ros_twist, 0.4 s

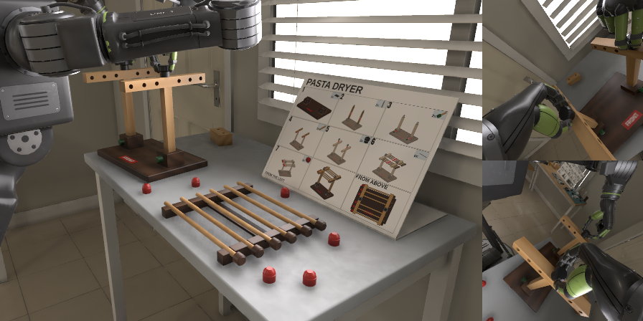R 393 -77 293, 0 0 -100, -13 99 0, 25, tips 14 27 124, 24 66 126, 6 66 125, -10 40 60, -21 40 54. L 422 150 294, 0 0 -100, -92 38 1, 24, tips 17 -26 124, 23 -66 126, 5 -65 125, -10 -40 59, -21 -40 54. Base. Camera -296 -926 401, 72 61 -33, 65 -76 0

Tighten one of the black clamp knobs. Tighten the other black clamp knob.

right_twist: {linear: {x: 0.002, y: 0.000, z: 0.002}, angular: {x: 0.00, y: 0.00, z: -1.28}}
right_gripper: {position: 0.010}
right_thumb: {thumb_x: 0.000, thumb_y: 0.000, thumb_z: 0.000}
right_index: {index_x: 0.000, index_y: 0.000, index_z: 0.000}
right_middle: {middle_x: 0.000, middle_y: 0.000, middle_z: 0.000}
right_ring: {ring_x: 0.000, ring_y: 0.002, ring_z: -0.003}
right_little: {little_x: 0.000, little_y: 0.002, little_z: -0.003}
left_twist: {linear: {x: 0.002, y: 0.000, z: 0.001}, angular: {x: 0.00, y: -0.01, z: -1.26}}
left_gripper: {position: 0.009}
left_thumb: {thumb_x: -0.003, thumb_y: 0.000, thumb_z: 0.002}
left_index: {index_x: 0.000, index_y: 0.000, index_z: 0.000}
left_middle: {middle_x: 0.001, middle_y: -0.002, middle_z: 0.002}
left_ring: {ring_x: -0.001, ring_y: -0.003, ring_z: -0.006}
left_little: {little_x: -0.001, little_y: -0.002, little_z: -0.003}
cmd_vel: {linear: {x: 0.000, y: 0.000}, angular: {z: 0.000}}
